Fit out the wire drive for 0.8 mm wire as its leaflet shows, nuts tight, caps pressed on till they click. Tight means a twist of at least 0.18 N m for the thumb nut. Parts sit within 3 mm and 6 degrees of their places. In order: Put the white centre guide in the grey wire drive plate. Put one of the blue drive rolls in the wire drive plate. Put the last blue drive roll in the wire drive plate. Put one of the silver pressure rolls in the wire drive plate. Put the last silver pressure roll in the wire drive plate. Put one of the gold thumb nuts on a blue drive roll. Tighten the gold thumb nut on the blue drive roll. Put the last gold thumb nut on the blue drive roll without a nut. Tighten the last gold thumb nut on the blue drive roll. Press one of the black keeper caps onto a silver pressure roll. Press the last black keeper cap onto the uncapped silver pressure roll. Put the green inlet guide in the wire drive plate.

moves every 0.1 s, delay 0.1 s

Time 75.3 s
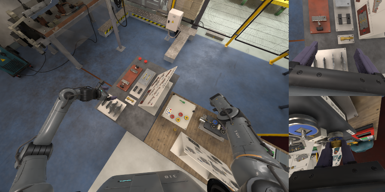C568 R670709262541562434585499552025e603618266 L437673325538584540569503428094e382621230

hold
hold
hold
hold
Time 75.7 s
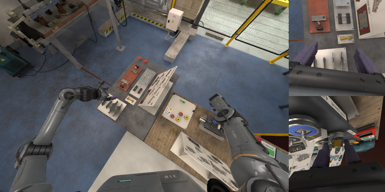C568 R670709262541562433585499552033e603618266 L437672325538584540569503428094e382620230

hold
R501501495501501501500e510492501
R501502495504501503500e528476500
R502500501507500504500e539467496
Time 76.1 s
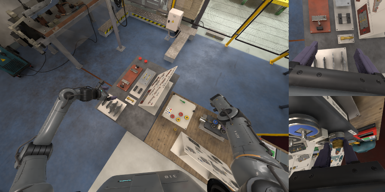C568 R670710261539565435586500551033e609613266 L437672325538583540569503428094e382620230

R500500505509500505500
R499501504511500507500
R499502501513500508500
R500502500514500508500
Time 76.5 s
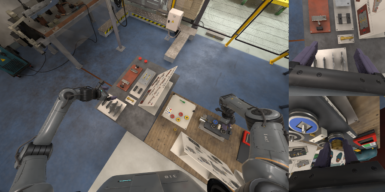C568 R670710262533578447586499552033e627598259 L437672325538583540569503428094e382620230

R500501500514500509500
R499501501514500510500
R500501501514500509500
R500501501514500509500
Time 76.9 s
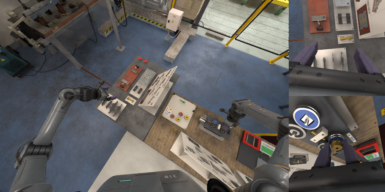C568 R670710263522591465585499552033e638587246 L437672325538583540569503428094e382620230

R500501501515500509500
R500500501515500509500
R499500501514500509500
R499500501514500509500
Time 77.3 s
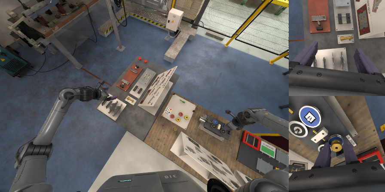C568 R670710263510598484586499552033e643582237 L437672325538583540569503428094e382620230

R499500501514500509500
R500499500509500506500
hold
R500500501501500501500
